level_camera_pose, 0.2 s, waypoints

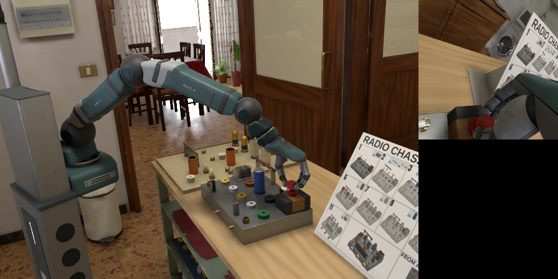R 193 476 983, 0 100 0, 92 0 -40, 16, tips 15 30 124, 21 60 125, 3 63 125. Base. Camera 1422, -3 32 95, 100 8 0
R548619496500600500592500460016t500500500i500500500m500500500 B500500500

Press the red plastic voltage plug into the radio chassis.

R548619496500600500592500460002t501517494i500490497m501494498 B500500499
